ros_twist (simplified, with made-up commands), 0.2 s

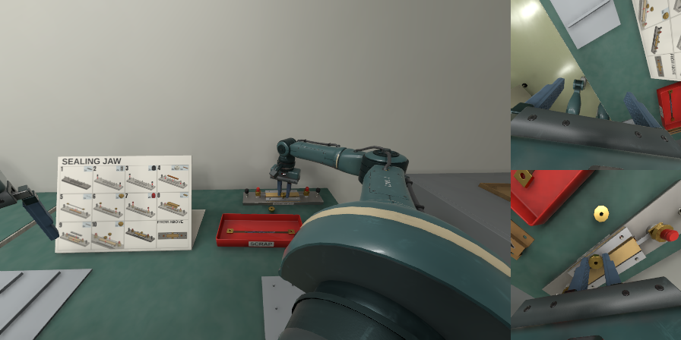R 364 -611 883, -1 0 -100, 98 22 -1, 25. L 479 43 1088, 0 0 -100, 0 -100 0, 110. Base. Head -51 28. Camera 86 -71 1310, 55 -69 -47, -78 -63 0

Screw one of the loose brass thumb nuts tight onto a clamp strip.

right_twist: {linear: {x: 0.000, y: -0.001, z: -0.014}, angular: {x: 0.00, y: 0.00, z: 0.00}}
right_gripper: {position: 0.019}
left_twist: {linear: {x: 0.000, y: 0.000, z: 0.000}, angular: {x: 0.00, y: 0.00, z: 0.00}}
left_gripper: {position: 0.110}
cmd_vel: {linear: {x: 0.000, y: 0.000}, angular: {z: 0.00}}
head: {pan: 0.00, tilt: 0.00}
